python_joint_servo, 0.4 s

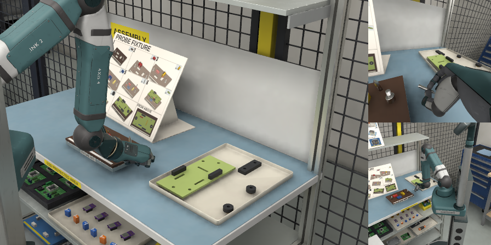R joints 53 49 139 -59 51, 356 -328 880, 60 -1 -80, -2 -100 0, 0, tips 18 35 106, 19 53 108, 7 44 67. Torso joints 718. Base. Camera -906 -447 1608, 91 -1 -42, 0 -100 1
arm.servo_j([0.918, 0.861, 2.428, -1.025, 0.889])
arm.gripper.move(0.000)
arm.move_thumb(0.018, 0.035, 0.106)
arm.move_index(0.019, 0.053, 0.108)
arm.move_middle(0.007, 0.044, 0.067)
torso.move(0.718)
base.move(0.000, 0.000, 0.000)

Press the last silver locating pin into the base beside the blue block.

arm.servo_j([0.917, 0.827, 2.443, -1.005, 0.890])
arm.move_thumb(0.017, 0.037, 0.105)
arm.move_index(0.019, 0.050, 0.106)
